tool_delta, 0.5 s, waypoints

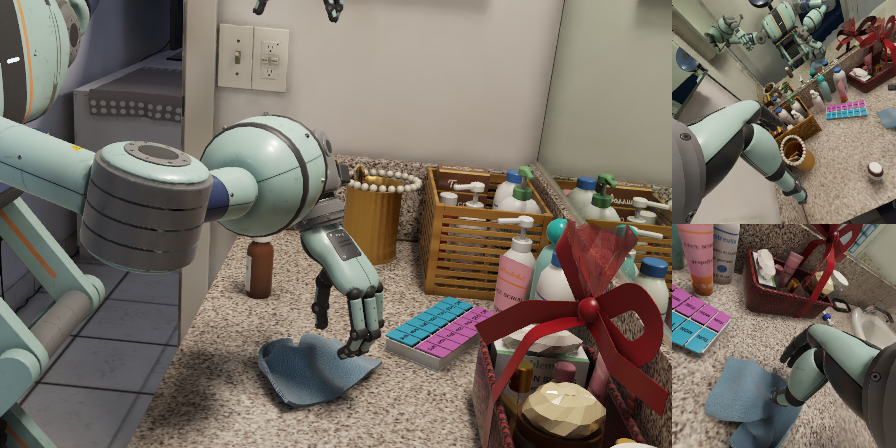R 41 436 870, -11 99 10, 73 15 -66, 44, tips 15 17 124, 21 76 125, 4 77 125, -12 77 122. L -55 86 1269, 0 100 0, -100 0 6, 96, tips 15 12 123, 21 -106 124, 4 -106 125, -13 -107 122. Camera 514, 3 32 95, 100 -8 0

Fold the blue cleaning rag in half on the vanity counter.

R500508548500500500499t500501500i500500500m500499500r500500500 L500500500
